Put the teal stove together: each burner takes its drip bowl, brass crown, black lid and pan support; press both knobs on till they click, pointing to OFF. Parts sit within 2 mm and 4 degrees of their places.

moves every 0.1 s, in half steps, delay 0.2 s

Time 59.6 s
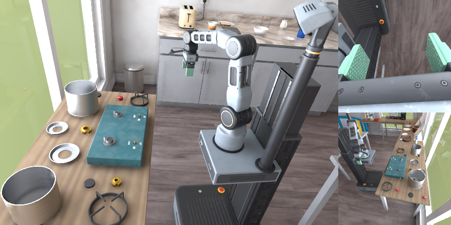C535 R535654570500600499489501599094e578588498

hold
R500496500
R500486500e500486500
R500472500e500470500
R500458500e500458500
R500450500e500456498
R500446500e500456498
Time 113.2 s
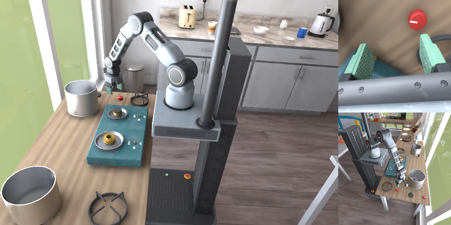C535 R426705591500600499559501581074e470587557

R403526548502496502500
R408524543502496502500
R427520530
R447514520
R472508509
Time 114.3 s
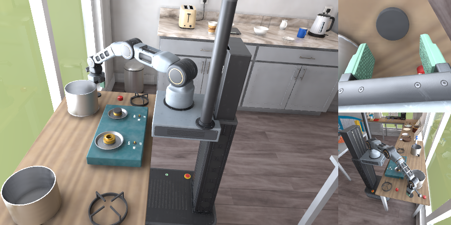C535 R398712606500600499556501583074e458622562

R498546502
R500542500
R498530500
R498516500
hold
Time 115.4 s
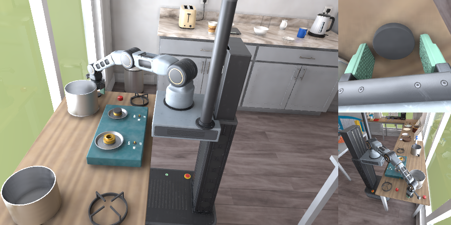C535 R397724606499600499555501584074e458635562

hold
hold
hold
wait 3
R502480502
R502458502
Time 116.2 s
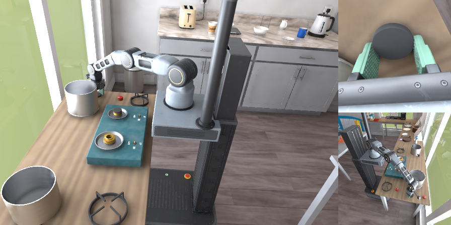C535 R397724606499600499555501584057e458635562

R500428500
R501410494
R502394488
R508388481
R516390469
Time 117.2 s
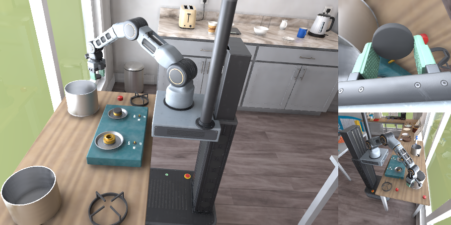C535 R403684595499600499555501584057e464594555

R556498401
R556508399
R555514399498498500500
R553514398
R549512397
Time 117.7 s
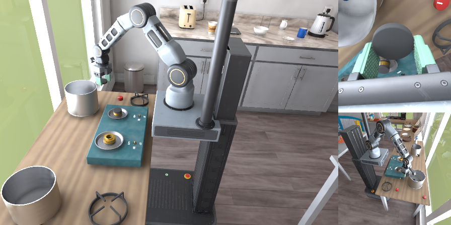C535 R417681570499600499555501584057e473574542

R543512396500498498500
R539514394
R538514391
R533514392
R529514394
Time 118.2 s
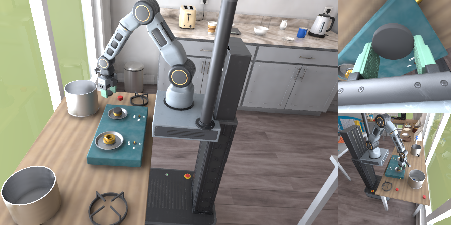C535 R429685543500600500554500584057e477567530

R525514393498498500500
R523512390
R520512388
R516512387
R514512387
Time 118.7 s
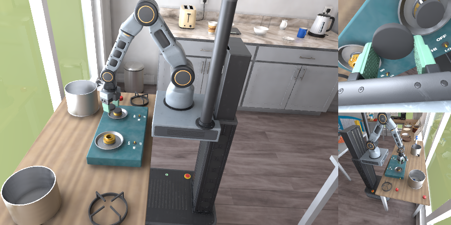C535 R437688515500600499553500585057e479564517

R514512387500498500500
R511512392
R507510400
R506506420
R505504442
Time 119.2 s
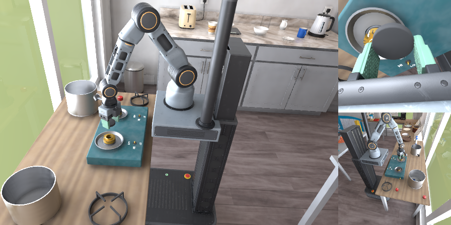C535 R441691487500600500552500585057e478566502

R502502468
hold
hold
hold
hold
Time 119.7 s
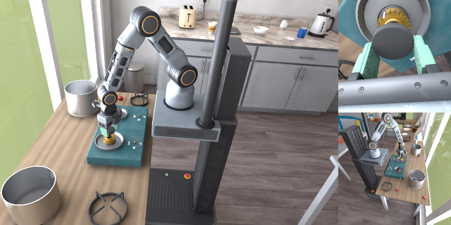C535 R442692476500600500552500585057e479568495

R500512500500500502500
R500526500
R500536500
R500538500
R500532500
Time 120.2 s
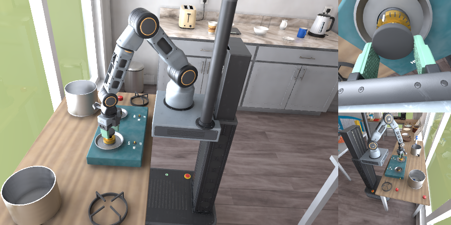C535 R442696476499600499552501585057e477570494

R500522500
R500512500
hold
hold
R500500502500500500514
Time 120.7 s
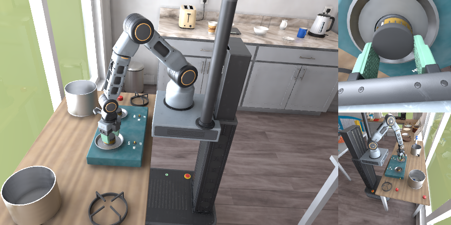C535 R442702476499600499552501585057e472574491

R500500502500500500513
hold
R500500500
hold
hold
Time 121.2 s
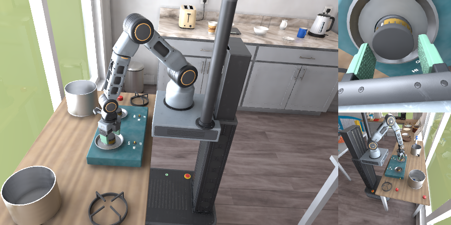C535 R442702476499600499552501585070e472574492

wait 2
R501480496
R503462486500498500488
R511462455500492500500
R519478422500486500500
R522496400500482500500
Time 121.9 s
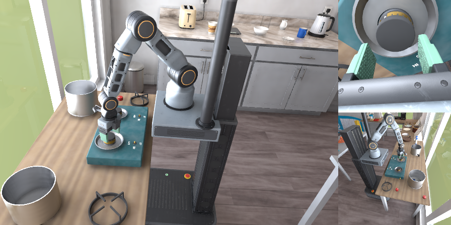C535 R442697474499600499551501586070e475572492

R521506394500478500500
R520510390498476498500
R520510388498474498500
R522514390498474500500
R523514394498474500500
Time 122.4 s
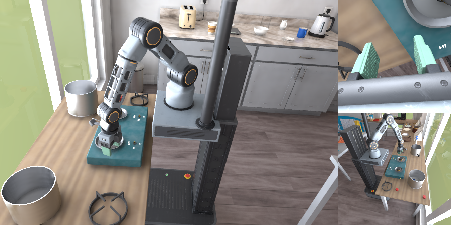C535 R448697448500600500535501594058e480574480

R521512394498472500500
R519510394500472500500
R521512392500474500500
R521514394498476500500
R520514400498478500500
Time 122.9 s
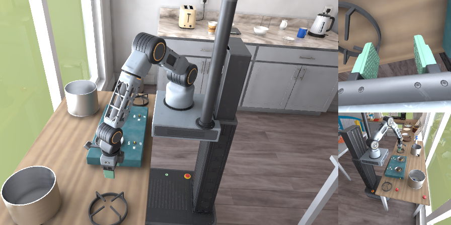C535 R453700421500600500511500599058e484583466

R516510409498482500500
R512506427500488500500
R508504449500492500500
R503502474
hold
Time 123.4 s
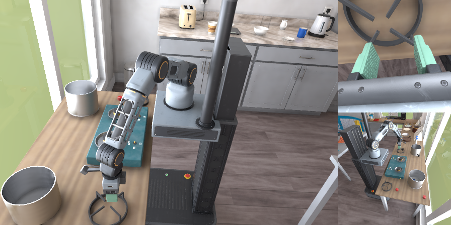C535 R458703398500600500495500600058e488596454

R500500500498500500500
hold
hold
R490506498500502500500
R480512496
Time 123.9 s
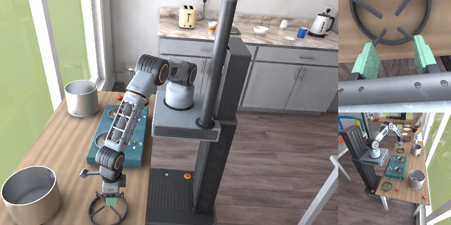C535 R458703396500600499494501600058e489599453

R474526497500504500500
R474534497500504500500
R482538499
R492534498
R498528500
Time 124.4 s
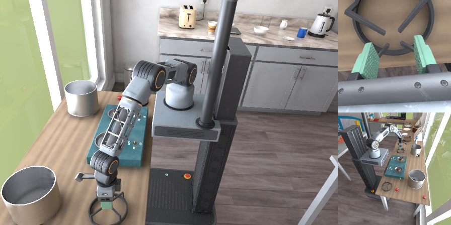C535 R453709395500600499497501600058e486604452

R498522500
R498512500
hold
hold
R502500500500500500476
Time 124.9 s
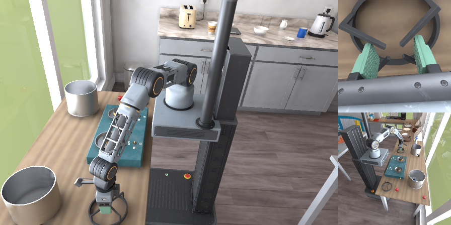C535 R452715395500600499497501600058e484610451

hold
R500500500
hold
hold
hold
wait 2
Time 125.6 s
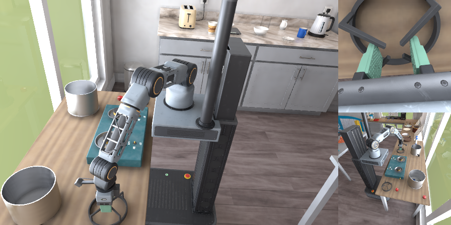C535 R452715395500600499497501600046e484610451

R500482500
R499462504
R498440522
R497432548500502500500
R490436571
R485448589
R483460599500502500500
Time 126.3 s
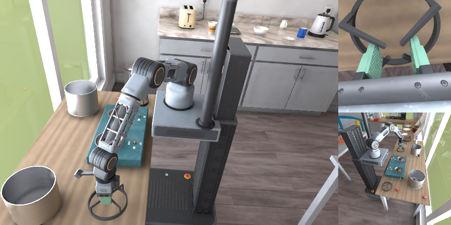C535 R452705399500600499497501600046e485599454

R484464605
R483466607
R483466607502502498500
R484468605502504498500
R484472605
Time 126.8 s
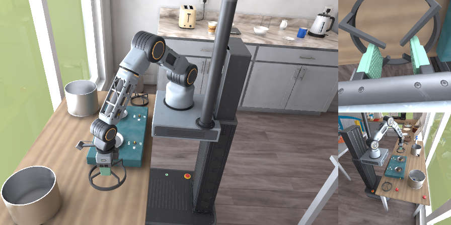C535 R448694424500600498498502600046e484581468

R484472605500502500500
R484472605500502500500
R485474607
R487478606502502500500
R486480601
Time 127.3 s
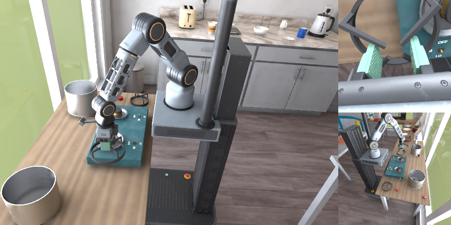C535 R443687451500600498501502600046e483570484

R486486593502502500500
R488498571
R493510547
R495510524
hold
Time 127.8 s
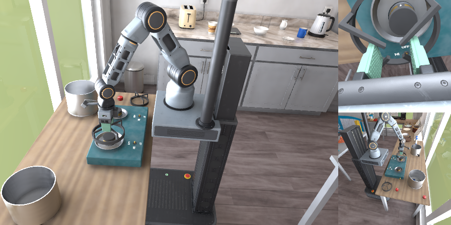C535 R440684475500600499502501600046e484564497

hold
hold
R500508500
R500518502
R498530502
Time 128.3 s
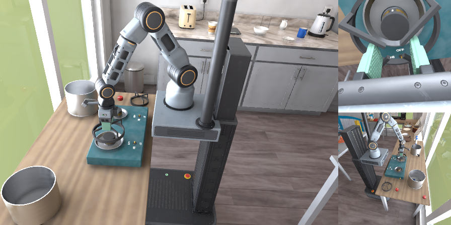C535 R439685478500600500502500600046e482565498

R498536502
R500538502
R500532502
R500524500
R500518498
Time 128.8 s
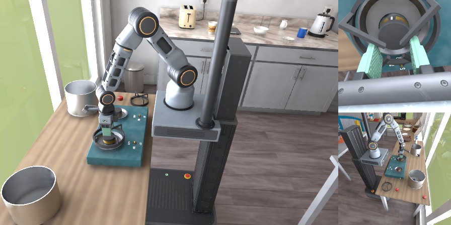C535 R439694478500600500502500600046e477569495

R500516498
R500518502
R500512500
hold
R502498500
